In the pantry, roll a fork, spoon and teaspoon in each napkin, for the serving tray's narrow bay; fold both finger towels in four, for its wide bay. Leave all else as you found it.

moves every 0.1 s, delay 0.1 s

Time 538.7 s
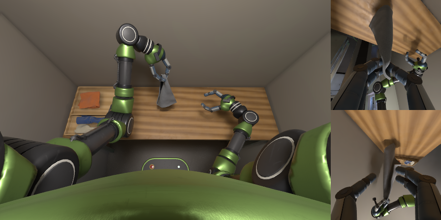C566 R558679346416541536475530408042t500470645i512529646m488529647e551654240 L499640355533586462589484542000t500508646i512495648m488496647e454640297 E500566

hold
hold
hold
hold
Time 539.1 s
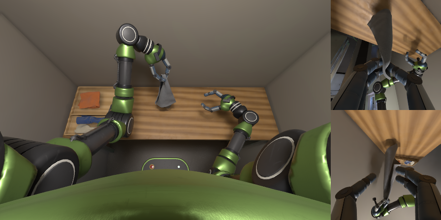C566 R558679346416541536475530408042t500470645i512529646m488529647e551654240 L499640355533586462589484542000t500508646i512495648m488496647e454640297 E500566

hold
hold
hold
hold
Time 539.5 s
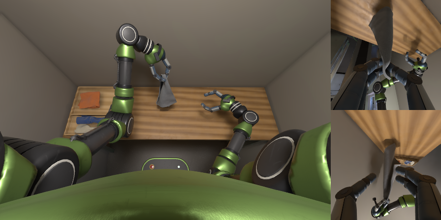C566 R558679346416541536475530408042t500470645i512529646m488529647e551654240 L499640355533586462589484542000t500508646i512495648m488496647e454640297 E500566

hold
hold
hold
hold
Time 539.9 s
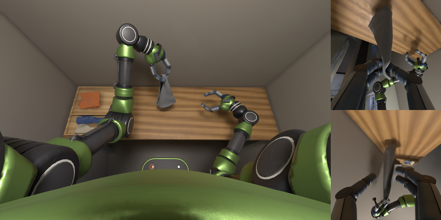C566 R558679346416541536475530408042t500470645i512529646m488529647e551654240 L499640355533586462589484542000t500508646i512495648m488496647e454640297 E500566

hold
hold
hold
hold
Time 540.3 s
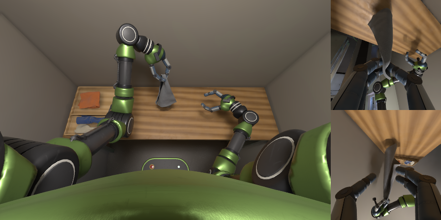C566 R558679346416541536475530408042t500470645i512529646m488529647e551654240 L499640355533586462589484542000t500508646i512495648m488496647e454640297 E500566

hold
hold
hold
hold
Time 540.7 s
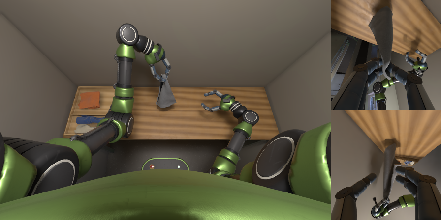C566 R558679346416541536475530408042t500470645i512529646m488529647e551654240 L499640355533586462589484542000t500508646i512495648m488496647e454640297 E500566

hold
R496500500499498501500t500504500i500496500m500495499
R492501501499495502500
R486502503497491504500t500504500i500496500m500495500
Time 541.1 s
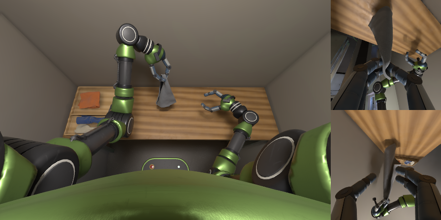C566 R558679346416541536475530408041t500471645i512529646m488528647e551654240 L499640355533586462589484542000t500508646i512495648m488496647e454640297 E500566

R481504504496488505500t500501500i500499500m500501500
R478504505495486507500t500507498i500495499m500495499
R476505505495485507500t500502500i500497500m500499500
R475504505495485507500t500507498i500495499m500494499
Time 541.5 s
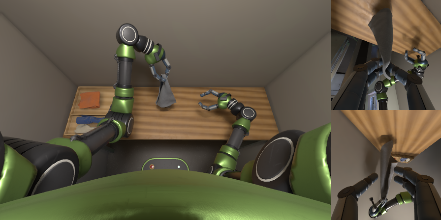C566 R553680347411538525484525405033t500475645i512525646m488524646e554654244 L499640355533586462589484542000t500508646i512495648m488496647e454640297 E500566

R475504505495484507500t500498501i500500501m500500501
R475504505495484507500t500505499i500496499m500496499
R475504505495484507500t500497502i500501501m500502501
R475504505495485507500t500498501
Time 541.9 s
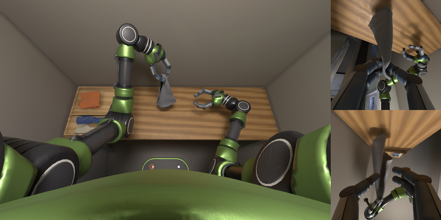C566 R545682348405531507499519402026t500478644i512522646m488521646e558654252 L499640355533586462589484542000t500508646i512495648m488496647e453640297 E500566

R475504506495485507500
R474504506495485507500
R475504506495485506500t500499500
R478503504496487506500
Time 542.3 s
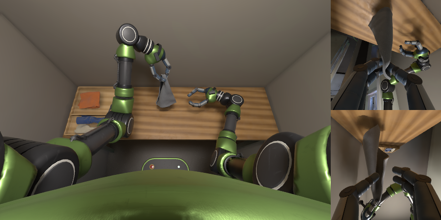C566 R537683350403523489514514402029t500477645i512522647m488522647e562653261 L499640355533586462589484542000t500508646i512495648m488496647e453640296 E500566

R483503503497490504500
R489502501498494503500
R495500500499497501500
R498499499
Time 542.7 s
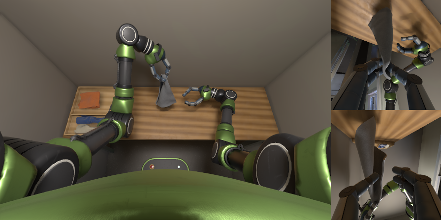C566 R529685350404517476526511404029t500476645i512522647m488522647e562652268 L497640354533586462589484543000t500508646i512495648m488496647e452641295 E500566

R499499499
hold
hold
hold
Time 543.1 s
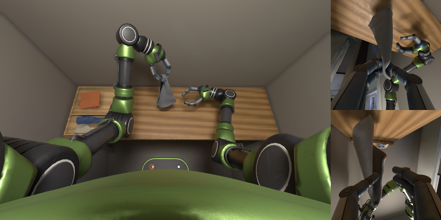C566 R531684351405517476527511404029t500476645i512522647m488522647e563651270 L499640355533586462589484542000t500508646i512495648m488496647e453640296 E500566

hold
hold
hold
hold
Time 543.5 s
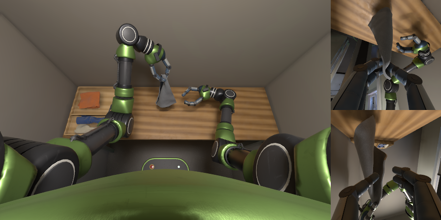C566 R531684351405517476526511404029t500476645i512522647m488522647e563651269 L499640355533586462589484542000t500508646i512495648m488496647e454640296 E500566

hold
hold
R495500498
R490501496
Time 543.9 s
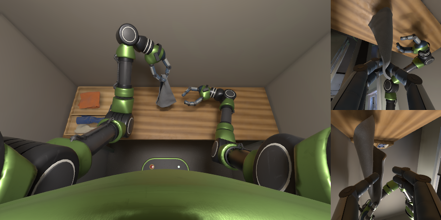C566 R531684351405517476526511404029t500476645i512522647m488522647e563651269 L499640355533586462589484542000t500508646i512495648m488496647e453640296 E500566

R482503494
R476504493
R472504492
R470504491
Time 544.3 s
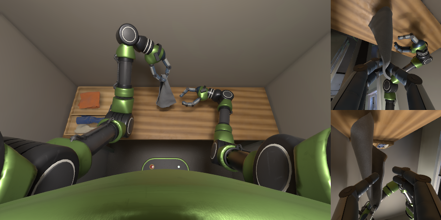C566 R527685350405517476527511404029t500476645i512522647m488523647e562652268 L499640355533586462589484542000t500508646i512495648m488496647e453640296 E500566

R470504491
R471504491
R475504492 L500499499
R480503494
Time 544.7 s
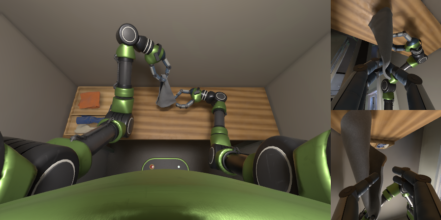C566 R518687348405517475527511404029t500476645i512522647m488523647e560653264 L499640355533586462589484542000t500508646i512495648m488496647e454640296 E500566

R487502496
R493501497
hold
hold
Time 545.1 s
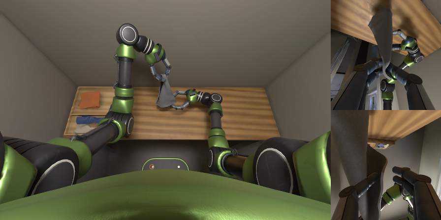C566 R512688346405517475527511404029t500476645i512522647m488523647e559653262 L499640355533586462589484542000t500508646i512495648m488496647e454640296 E500566

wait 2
Rt500503500i500497500m500496500
Rt500505500i500495500m500495500
Ri500495500m500494500
Rt500505500i500495500m500494500
